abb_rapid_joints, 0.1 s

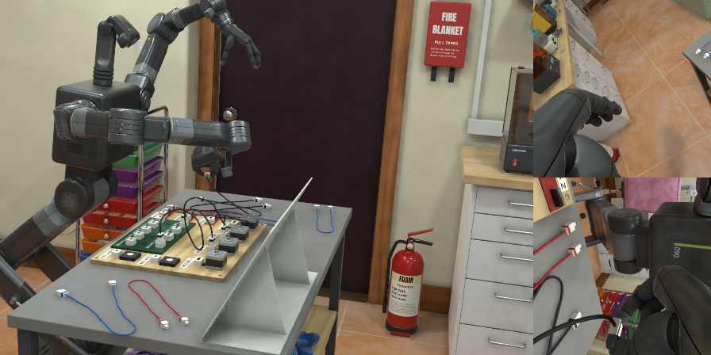R joints 105 40 -104 79 -27 100 16, 431 -137 972, -9 72 -69, -99 -12 0, 6, tips 15 33 124, 16 62 126, 7 45 63, -10 42 56, -22 42 51. L joints 4 137 39 99 123 -76 35, 406 267 1261, 0 0 -100, -100 0 0, 96, tips 15 12 123, 21 -106 124, 4 -106 125, -13 -107 122, -28 -104 102. Torso joints 232. Base. Camera 1040 -2108 1498, -21 95 -25, 97 22 5
T_ROB_R: MoveAbsJ [105.5,40.3,-104.5,78.8,-26.6,99.5,15.5], vmax, fine, tool0;
T_ROB_R: g_MoveTo 5.6;
T_ROB_R: Set_thumb [14.5,33.2,124.3];
T_ROB_R: Set_index [15.5,62.3,125.5];
T_ROB_R: Set_middle [6.8,45.3,62.6];
T_ROB_R: Set_ring [-10.0,42.5,55.8];
T_ROB_R: Set_little [-21.9,42.1,50.8];
T_ROB_L: MoveAbsJ [3.7,136.5,39.1,99.1,123.3,-76.2,35.3], vmax, fine, tool0;
T_ROB_L: g_MoveTo 96.0;
T_ROB_L: Set_thumb [15.0,12.0,123.1];
T_ROB_L: Set_index [21.1,-105.7,124.2];
T_ROB_L: Set_middle [4.0,-106.2,125.3];
T_ROB_L: Set_ring [-12.5,-106.9,121.5];
T_ROB_L: Set_little [-28.1,-104.4,102.2];
Set_torso [232.4];
Set_base [0.0,0.0,0.0];

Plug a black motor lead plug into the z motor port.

T_ROB_R: MoveAbsJ [106.3,40.5,-104.1,77.9,-26.2,101.1,15.9], vmax, fine, tool0;
T_ROB_R: g_MoveTo 0.0;
T_ROB_R: Set_thumb [15.7,44.9,120.7];
T_ROB_R: Set_index [17.2,50.9,121.9];
T_ROB_R: Set_middle [6.7,44.9,62.8];
T_ROB_R: Set_ring [-10.6,42.0,56.4];
T_ROB_R: Set_little [-21.4,41.7,51.1];
Set_base [0.1,0.2,0.0];
